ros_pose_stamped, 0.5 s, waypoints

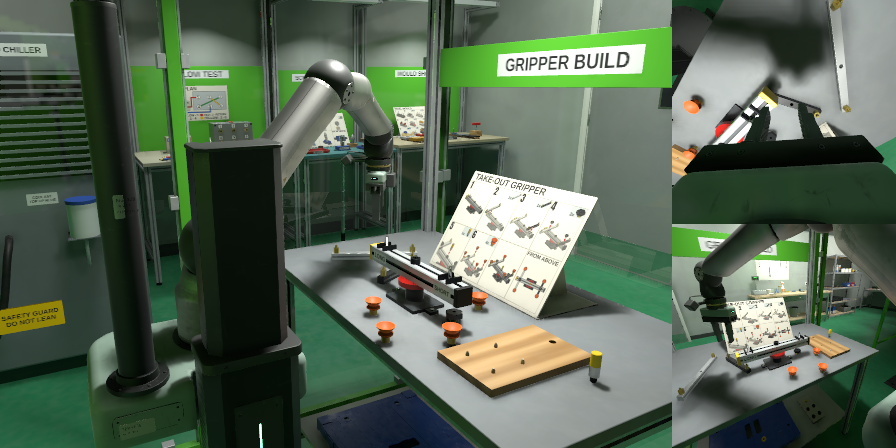R 365 -514 173, -1 1 -100, 77 -64 -1, 40. Base. Camera -831 186 518, 87 -42 -26, -44 -90 -1
pose: {position: {x: 0.3646, y: -0.5136, z: 0.1734}, orientation: {x: -0.906, y: -0.423, z: 0.002, w: 0.004}}
gripper: {position: 0.0398}
base: {forward: 0.0000, left: 0.0000, turn_left: 0.000}

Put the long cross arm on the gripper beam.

pose: {position: {x: 0.5030, y: -0.5464, z: 0.0753}, orientation: {x: -0.844, y: -0.536, z: 0.001, w: 0.002}}
base: {forward: -0.0002, left: 0.0000, turn_left: 0.000}
